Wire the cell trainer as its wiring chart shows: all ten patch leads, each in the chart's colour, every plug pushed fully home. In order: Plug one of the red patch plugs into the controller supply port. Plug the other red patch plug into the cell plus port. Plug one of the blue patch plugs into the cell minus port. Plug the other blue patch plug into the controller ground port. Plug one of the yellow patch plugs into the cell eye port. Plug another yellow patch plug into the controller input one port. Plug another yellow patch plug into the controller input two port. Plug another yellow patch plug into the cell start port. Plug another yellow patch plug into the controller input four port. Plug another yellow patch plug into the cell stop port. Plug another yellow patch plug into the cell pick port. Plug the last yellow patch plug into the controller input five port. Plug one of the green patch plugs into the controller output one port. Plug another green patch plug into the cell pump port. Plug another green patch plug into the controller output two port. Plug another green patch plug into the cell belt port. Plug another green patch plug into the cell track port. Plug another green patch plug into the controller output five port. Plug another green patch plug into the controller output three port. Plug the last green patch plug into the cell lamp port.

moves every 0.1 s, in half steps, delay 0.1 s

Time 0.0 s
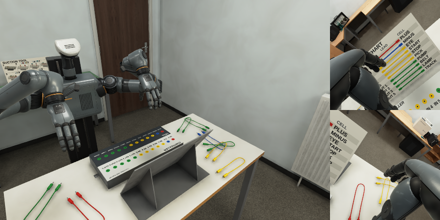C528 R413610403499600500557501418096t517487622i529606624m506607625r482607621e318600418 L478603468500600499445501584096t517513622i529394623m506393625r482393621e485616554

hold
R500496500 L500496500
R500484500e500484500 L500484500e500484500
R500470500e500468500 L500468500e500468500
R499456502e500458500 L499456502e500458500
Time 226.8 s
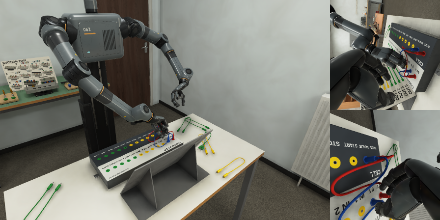C528 R499662489549584477534505594025t517526624i525567625m506568625r487540566e405564455 L527634528525575439586512550025t517474623i525433625m506433624r487460567e493556626

R484450507 L526496469506474520500
R482450506 L527496467506474520500
R481454505501502498500 L525496466506472520500
R477454502499504494500 L525498466506472520500
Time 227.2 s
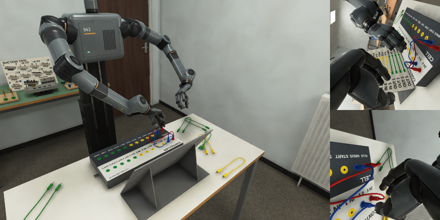C528 R495651491549584477534505594024t517526623i525567625m506567625r487540566e401557447 L532634521524582448571521567025t517474623i525433625m506433624r487460567e496557622

R473456502499504494500 L527498467506472520500
R472456499497504493500 L527498467506474520500
R471456498497504493500 L530498467506474520500
R467458496498504492500 L531498465506472520500
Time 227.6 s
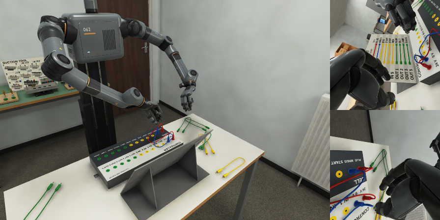C528 R490641491552582475537505593024t517526623i525567625m506567625r487540566e393555442 L538634514521588457552528581025t517474623i525433625m506433624r487460567e500558616

R468460495498506492500 L530500467507472519500
R465462492497506493500 L528498466506474520500
R463464491499504494500 L528498466506472520500
R461464490499504494500 L526498465506472520500
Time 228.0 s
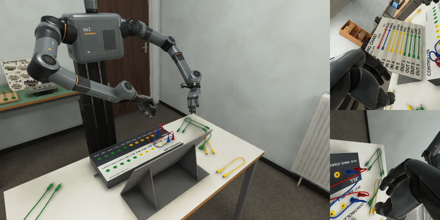C528 R483632490555578471541504591024t517526623i525567625m506567625r487540566e382554437 L544634507514593465529530591025t517474623i525433625m506433624r487460567e505558609

R461466490497504493500 L528498466506474520500
R461468488497504493500 L530498467506474520500
R462470486499504494500 L528498466506472520500
R460472485499504494500 L528496466506472520500
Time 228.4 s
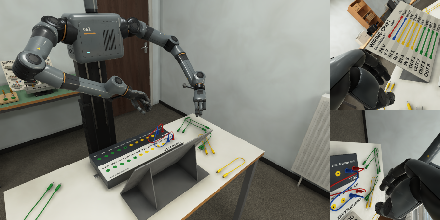C528 R474624488558575468544504590024t517526623i525567625m506567625r487540566e370553435 L549634499506596472505528596025t517474623i525433625m506433624r487460567e510556600

R460474485497504493500 L530496467506472520500
R458474484497504493500 L532498468508472521500
R457476483499504494500 L529498468508474521500
R458476481499504494500 L529498468507474519500
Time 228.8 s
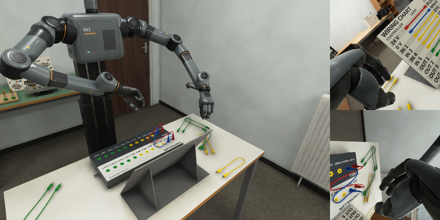C528 R466618484560572465547503588024t517526623i525567625m506567625r487540566e357551434 L556633492495597477480521596025t517474623i525433625m506433624r487460567e515552590

R458476481497504493500 L529498468507472519500
R456480480497504493500 L527498467506472520500
R456482480499502494500 L529498468506474520500
R461486483499502494500 L525500471506476518500
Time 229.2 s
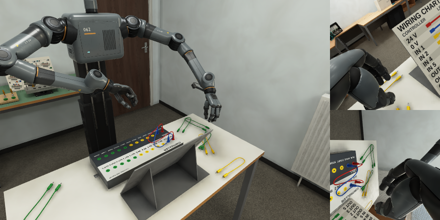C528 R456612480562569463550502587024t517526623i525567625m506567625r487540566e343548436 L561633484484597480459512590025t517474623i525433625m506433624r487460567e518549579

R466490486 L523500474505480515500
R476492490499502497500 L516500482504484509500
R484496492 L513498487503488507500
R490498496
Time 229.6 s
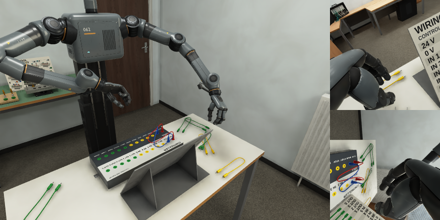C528 R449610476564567461551501586024t517526623i525567625m506567625r487540566e333545439 L566632479476595480444503583025t517474623i525433625m506433624r487460567e518548569

L503500499
hold
hold
B501500500
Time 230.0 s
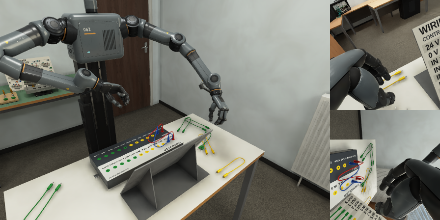C528 R448610476564566461551501586024t517526623i525567625m506567625r487540566e331544440 L567632478475595481443502582025t517474623i525433625m506433624r487460567e518548567

B509500500
B523500500
B537500500
B545500500
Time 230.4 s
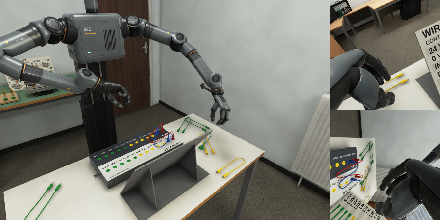C528 R451609473564566461551501586024t517526623i525567625m506567625r487540566e334545436 L570631474476595480442502582025t517474623i525433625m506433624r487460567e521548564

B548500500
B543500500
B532500500
B516500500
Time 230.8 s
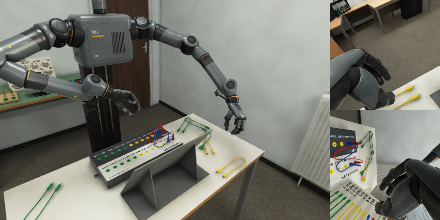C528 R466610455564567462551501586024t517526623i525567625m506567625r487540566e347545422 L584634457474595481443501582025t517474623i525433625m506433624r487460567e534548549

hold
hold
hold
hold
